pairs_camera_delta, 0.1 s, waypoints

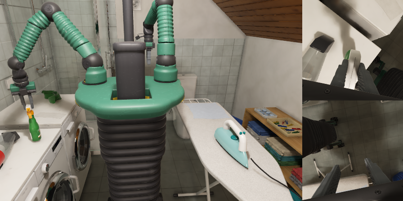R -19 -288 1439, 0 92 38, -10 -38 92, 58. L -698 34 1104, -11 84 54, 87 -18 45, 24. Base. Camera 1524, 0 -92 -38

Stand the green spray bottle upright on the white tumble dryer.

R: position x=+0 y=+0 z=+0 rotation rx=+0.0 ry=+0.0 rz=+0.1 | L: position x=+1 y=+4 z=+1 rotation rx=+0.0 ry=+0.0 rz=-0.1 grip=-24 | base forward=+0 left=+0 turn_left=+0.0
